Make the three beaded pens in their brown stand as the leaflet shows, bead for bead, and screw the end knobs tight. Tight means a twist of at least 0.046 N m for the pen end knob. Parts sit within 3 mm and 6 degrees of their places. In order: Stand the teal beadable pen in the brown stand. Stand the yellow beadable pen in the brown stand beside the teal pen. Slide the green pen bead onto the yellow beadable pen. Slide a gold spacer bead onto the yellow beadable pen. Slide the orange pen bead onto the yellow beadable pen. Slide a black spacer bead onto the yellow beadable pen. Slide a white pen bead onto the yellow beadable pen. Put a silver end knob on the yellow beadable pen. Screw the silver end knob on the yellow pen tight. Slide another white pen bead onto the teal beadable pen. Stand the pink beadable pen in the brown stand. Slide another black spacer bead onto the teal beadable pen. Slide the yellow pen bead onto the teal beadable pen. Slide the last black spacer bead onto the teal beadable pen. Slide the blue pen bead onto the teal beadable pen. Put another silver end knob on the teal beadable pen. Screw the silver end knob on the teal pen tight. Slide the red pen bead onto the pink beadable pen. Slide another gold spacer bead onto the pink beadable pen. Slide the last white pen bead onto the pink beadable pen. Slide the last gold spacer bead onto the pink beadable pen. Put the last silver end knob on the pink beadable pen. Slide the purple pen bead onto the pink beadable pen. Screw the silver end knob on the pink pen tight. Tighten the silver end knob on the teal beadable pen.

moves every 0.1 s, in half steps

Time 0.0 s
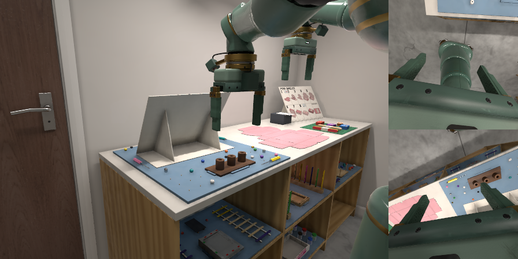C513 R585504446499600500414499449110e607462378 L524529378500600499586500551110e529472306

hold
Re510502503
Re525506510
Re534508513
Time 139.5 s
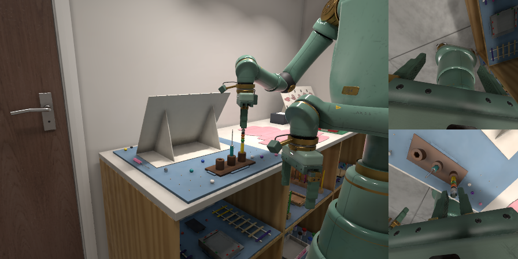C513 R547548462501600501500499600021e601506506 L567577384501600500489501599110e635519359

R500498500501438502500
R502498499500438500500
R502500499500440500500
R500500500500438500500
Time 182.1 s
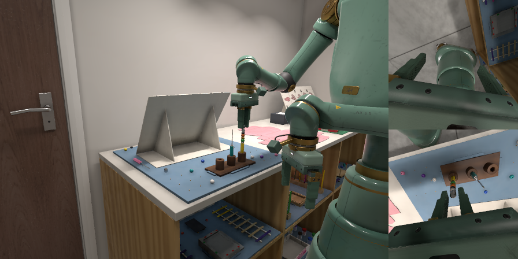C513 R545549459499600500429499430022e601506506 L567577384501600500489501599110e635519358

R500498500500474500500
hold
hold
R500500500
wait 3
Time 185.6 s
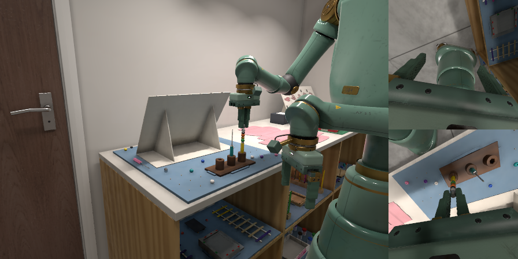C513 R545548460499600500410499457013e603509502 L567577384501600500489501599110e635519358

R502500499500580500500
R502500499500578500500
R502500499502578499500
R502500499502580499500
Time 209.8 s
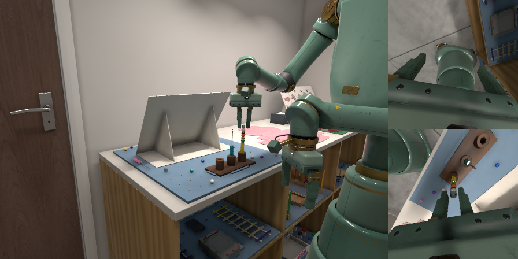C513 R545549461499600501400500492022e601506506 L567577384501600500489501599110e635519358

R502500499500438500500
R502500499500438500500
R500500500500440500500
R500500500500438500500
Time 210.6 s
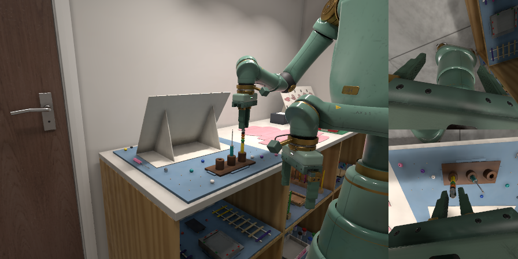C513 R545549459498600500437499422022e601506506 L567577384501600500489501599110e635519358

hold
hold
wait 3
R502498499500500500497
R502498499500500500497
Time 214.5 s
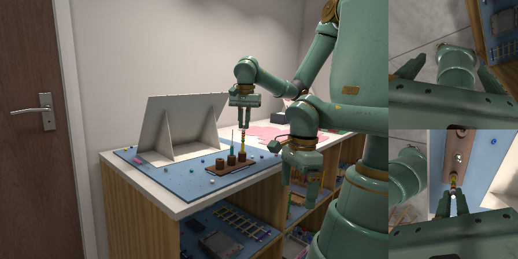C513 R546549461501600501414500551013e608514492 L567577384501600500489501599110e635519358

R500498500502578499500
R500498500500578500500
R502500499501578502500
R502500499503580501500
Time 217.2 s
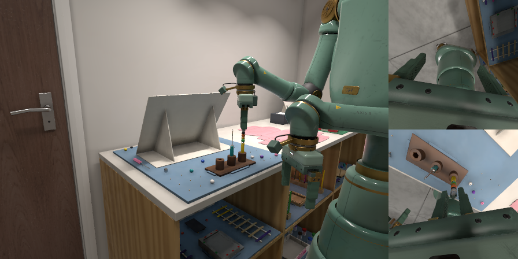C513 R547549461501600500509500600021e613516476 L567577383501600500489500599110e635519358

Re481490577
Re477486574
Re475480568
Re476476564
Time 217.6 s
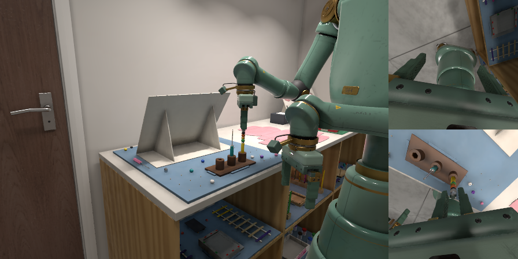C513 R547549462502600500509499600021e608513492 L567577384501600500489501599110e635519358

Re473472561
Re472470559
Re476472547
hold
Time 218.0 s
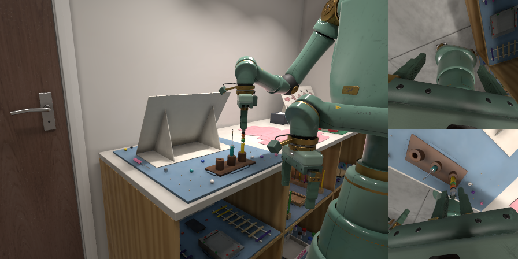C513 R547549462502600500509499600021e602507504 L567577384501600500489501599110e635519358

hold
hold
R500500500500484500500
R500500500500462500500
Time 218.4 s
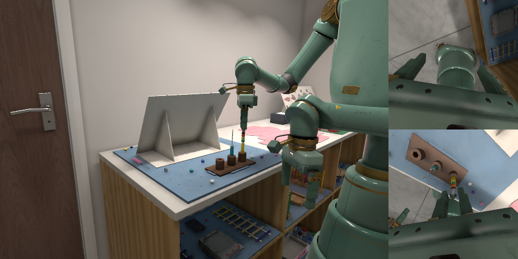C513 R547549462502600500505500600021e602507505 L567577384501600500489501599110e635519358

R502498499500450500500
R502498499500446500500
R502500499500446500500
R500500500500448500500
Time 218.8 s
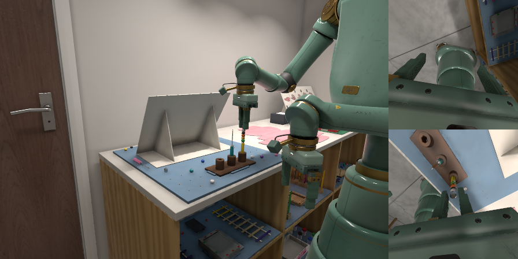C513 R547549462502600501466500594021e601506505 L567577384501600500489501599110e635519358

R501500502500448500500
R501498502500448500500
R500498500500446500500
R500498500498446501500
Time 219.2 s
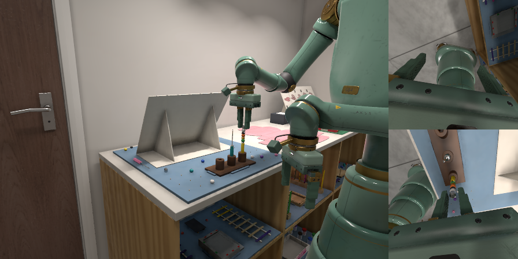C513 R546549462501600501433500574021e601506506 L567577384501600500489501599110e635519358

R500500500500448500500
R502500499500448500500
R500500500500446500500
R500500500500446500500
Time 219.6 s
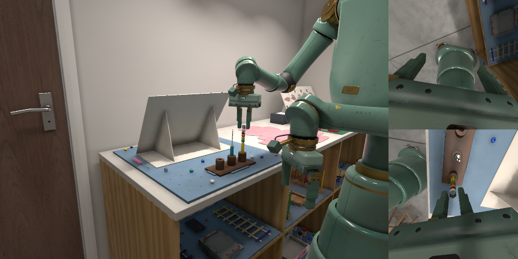C513 R546549461501600501409500542021e601506506 L567577384501600500489501599110e635519358

R500498500500448500500
R502498499500448500500
R502500499500448500500
R500500500500446500500
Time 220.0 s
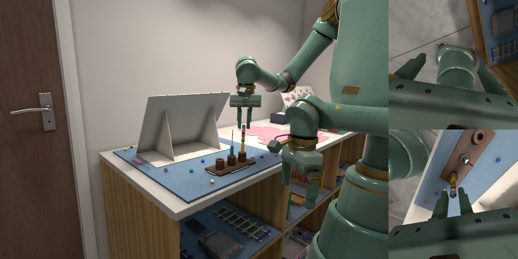C513 R545549461500600502400500503021e601506506 L567577384501600500489501599110e635519358

R500500500500446500500
R500498500500448500500
R500498500500448500500
R500500500500462500500
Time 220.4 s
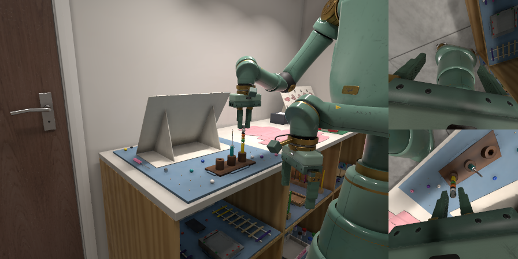C513 R545549460499600501405500469021e601506506 L567577384501600500489501599110e635519358

hold
hold
hold
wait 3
R500498500500500500497
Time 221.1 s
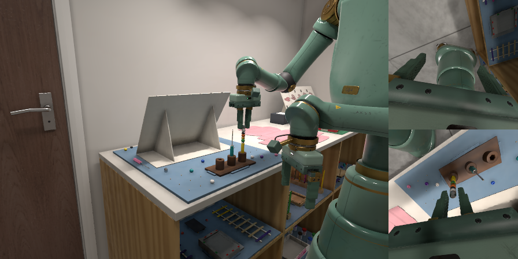C513 R545549460499600501409500458021e601506506 L567577384501600500489501599110e635519358

R500498500500500500497
R500498500500500500497
hold
R502500499500500500497
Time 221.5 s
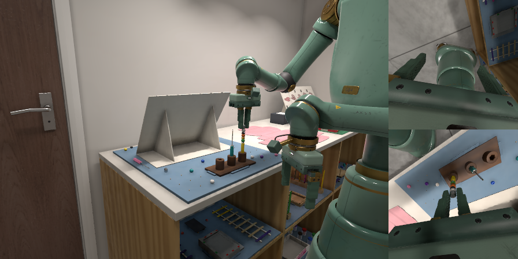C513 R545549460499600501409500458015e601506506 L567577384501600500489501599110e635519358

hold
R500500500500500500497
hold
R500500500500500500497
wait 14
R500500500500500500509
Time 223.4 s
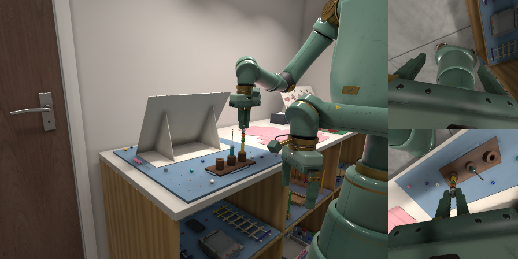C513 R545549460499600501409500458012e601506506 L567577384501600500489501599110e635519358

hold
hold
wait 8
R502498499500500500497
hold
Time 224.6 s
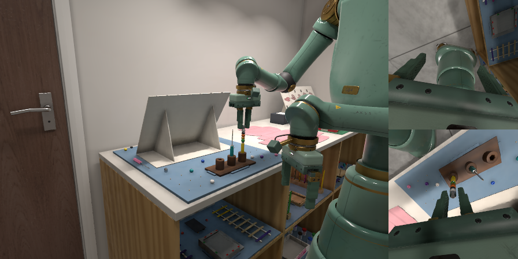C513 R545549460499600501409500458018e601506506 L567577384501600500489501599110e635519358

R500500500500500500497
hold
R500500500500500500497
hold
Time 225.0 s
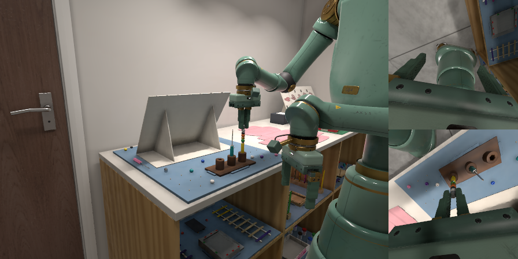C513 R545549460499600501409500458013e601506506 L567577384501600500489501599110e635519358

R502498499500500500497
hold
R500500500
R500500500500500500497
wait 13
R500498500500504500500
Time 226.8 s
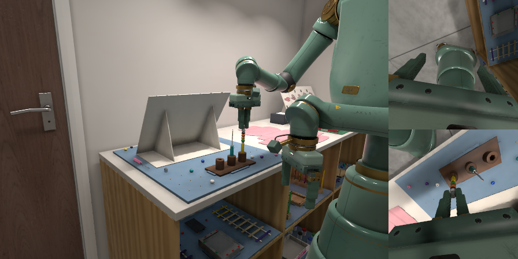C513 R545549460500600501409500458012e601506506 L567577384501600500489501599110e635519358

R500498500500514500500
R500500500500526500500
R502500499500530500500
R502500499500532500500
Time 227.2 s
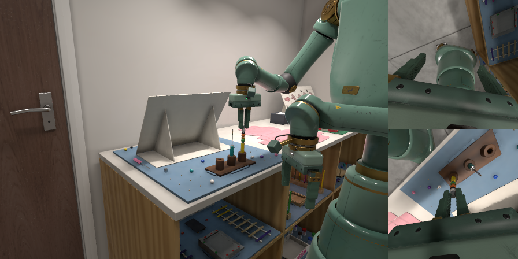C513 R545549460500600501403500476012e602507504 L567577384501600500489501599110e635519358

R500500500501532502500
R500500500501530502500
R502500499500530500500
R500500500500532500500
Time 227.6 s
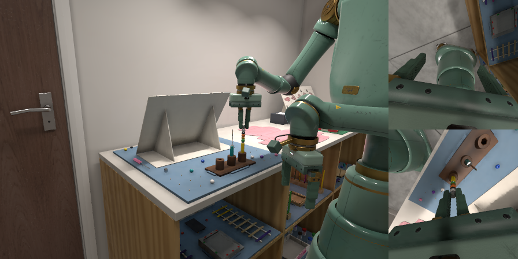C513 R545549461500600501400500499012e603508502 L567577384501600500489501599110e635519358

R500500500500532500500
R502500499500530500500
R500498500501530502500
R500498500501530502500
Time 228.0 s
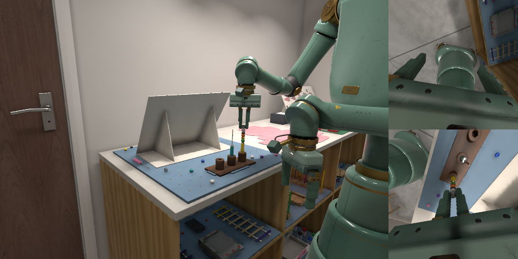C513 R545549461499600502402499522012e605510500 L567577384501600500489501599110e635519358

R500500500500530500500
R500500500500532500500
R502500499500532500500
R502500499501530502500
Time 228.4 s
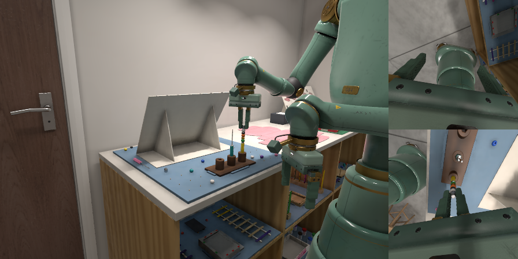C513 R546549461500600502410499544012e606511497 L567577384501600500489501599110e635519358

R500498500501530502500
R500498500500526500500
R500500500500516500500
hold
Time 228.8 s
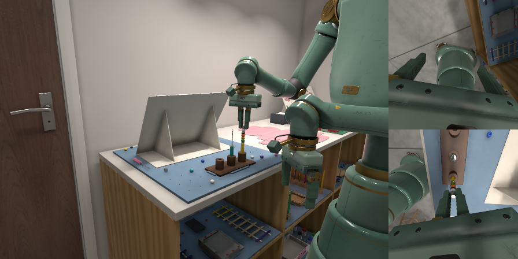C513 R546549461500600502418499558012e607512495 L567577384501600500489501599110e635519358

hold
R500498500500506500500
R500498500500530500500
R500500500500552500500
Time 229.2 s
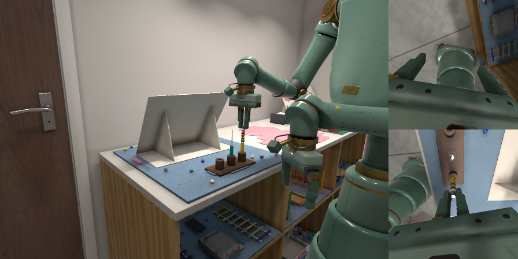C513 R546549462500600502424499565012e607513494 L567577384501600500489501599110e635519358

R502500499500562500500
R502500499503562501500
R502500499503562501500
R500500500501560502500
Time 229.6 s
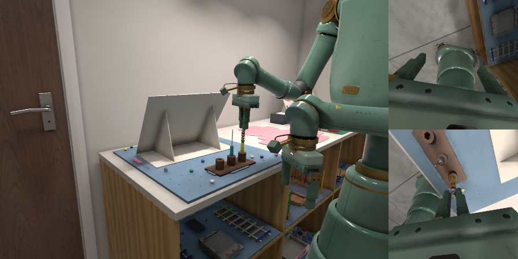C513 R547549462500600502466498594012e610515488 L567577384501600500489501599110e635519358

R500498500500562500500
R500498500500562500500
R500500500501562502500
R502500499501562502500
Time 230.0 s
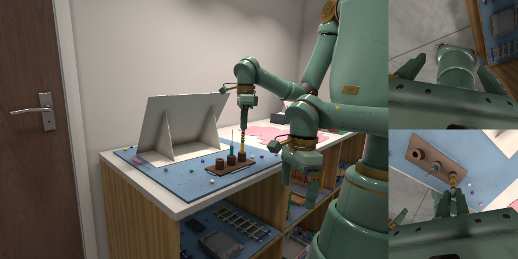C513 R548549462501600501512499599012e612516480 L567577384501600500489501599110e635519358

R502500499502562499500
R502500499502554499500
R500500500500530500500
R500500500500510500500
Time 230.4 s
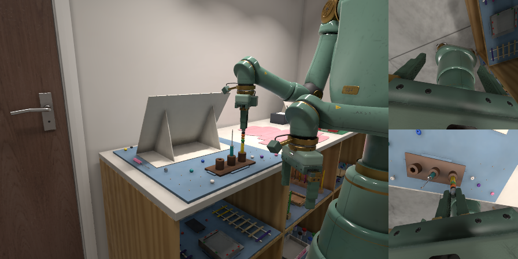C513 R548549461501600501542498591012e614517474 L567577383501600500489500599110e635519358

hold
hold
R500500500500500500509
hold
hold
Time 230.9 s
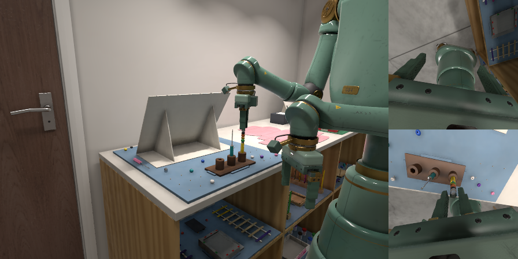C513 R548549461501600501543498590021e614517474 L567577384501600500489501599110e635519358

hold
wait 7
R500498500500492500500
R500498500500470500500
R500500500500448500500
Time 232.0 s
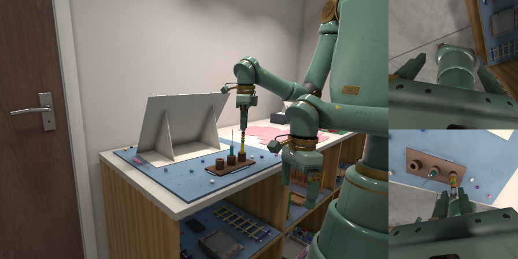C513 R548549461501600502529498596021e613516476 L567577383501600500489500599110e635519358

R503500501500440500500
R503500501499438498500
R502498499499438498500
R500498500499438498500
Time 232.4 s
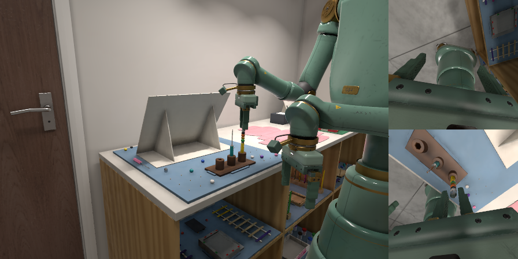C513 R547549462501600503483498598021e611516483 L567577384501600500489500599110e635519358

R500500500498438501500
R500500500498440501500
R500500500499438498500
R498498501499438498500
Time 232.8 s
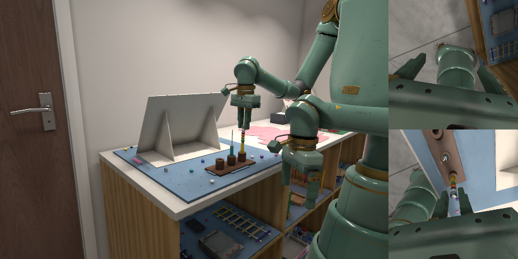C513 R546549462501600503440498580021e609514489 L567577384501600500489500599110e635519358

R501500502499438498500
R502498499500438500500
R502498499500438500500
R500500500499440498500
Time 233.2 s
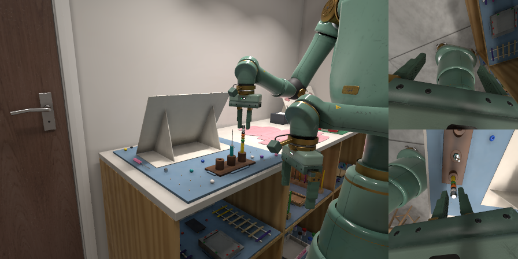C513 R546549461500600503410499544021e607512495 L567577384501600500489500599110e635519358

R500500500497440499500
R500498500497438499500
R500498500500438500500
R500500500500446500500
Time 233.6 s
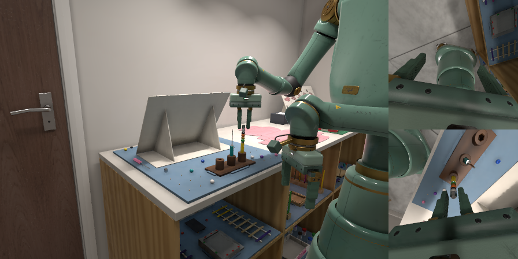C513 R545549461500600503400500500021e604510500 L567577384501600500489501599110e635519358

R500500500500470500500
hold
hold
hold
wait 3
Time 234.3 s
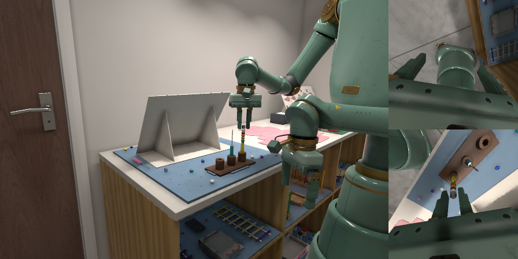C513 R545549461499600502400500492021e604509501 L567577384501600500489501599110e635519358

R502498499500500500497
R502498499500500500497
R501500502500500500497
hold
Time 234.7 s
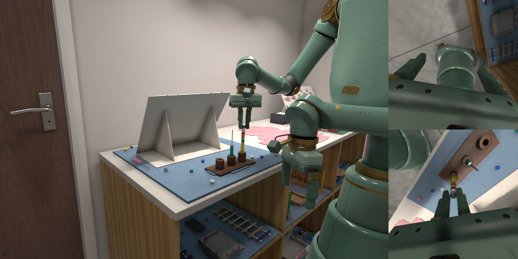C513 R545549461500600502400500492015e604509501 L567577384501600500489501599110e635519358

R500500500500500500497
hold
R502498499500500500497
hold
R500500500500500500497
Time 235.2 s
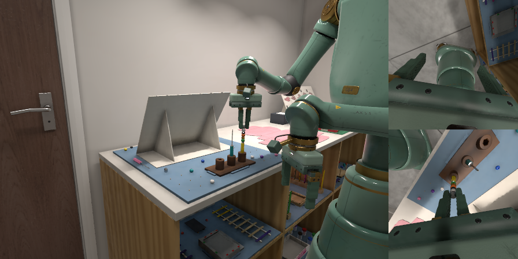C513 R545549461500600502400500492013e604509501 L567577384501600500489501599110e635519358

R500500500500500500497
R500498500500500500497
R500498500500500500497
R500500500500500500497
R502500499
R502498499500500500497
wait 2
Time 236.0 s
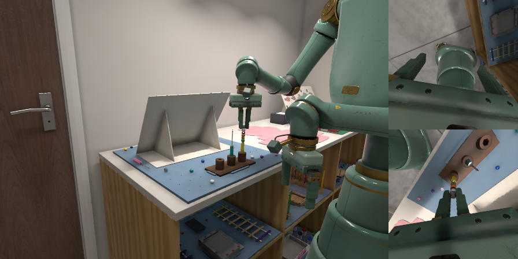C513 R545549461500600502400500492013e604509501 L567577384501600500489501599110e635519358

R500500500
hold
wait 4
R500498500500510500500
R500498500500538500500
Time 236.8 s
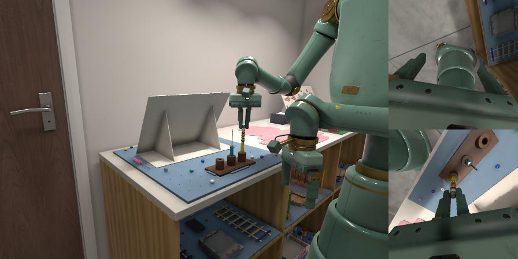C513 R545549461500600502400500498013e604509501 L567577384501600500489501599110e635519358

R502500499500562500500
R502500499501574502500
R502500499501574502500
R502500499501574502500
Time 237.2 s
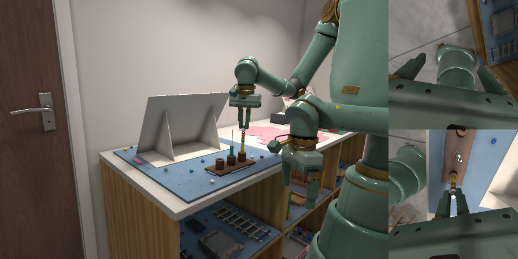C513 R546549461500600502413499550013e607512495 L567577384501600500489501599110e635519358

R500500500501574502500
R500500500500574500500
R502500499500574500500
R502500499501574502500
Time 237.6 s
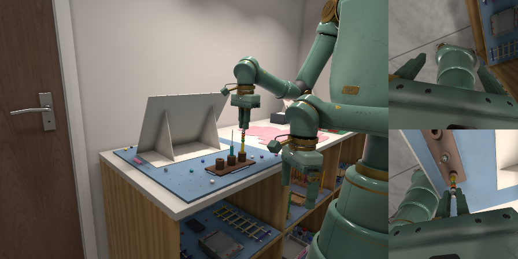C513 R547549462501600502453499588013e610515488 L567577384501600500489501599110e635519358

R500500500503574501500
R500500500503574501500
R500500500501572502500
R502498499501574502500
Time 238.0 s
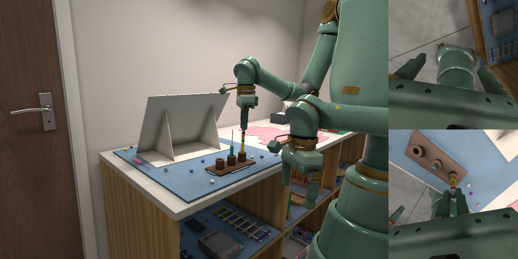C513 R548549462501600501507499600013e613516479 L567577384501600500489501599110e635519358

R502498499500574500500
R500500500500564500500
R500500500502536499500
R500500500502512499500
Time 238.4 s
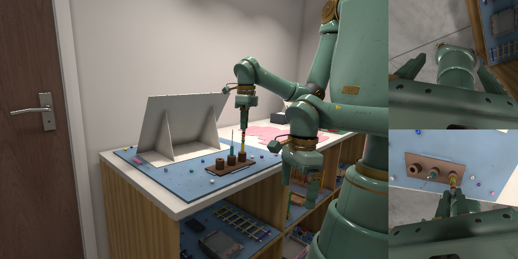C513 R548549461502600501543498590013e614517472 L567577383501600500489500599110e635519358

hold
hold
R500500500500500500508
hold
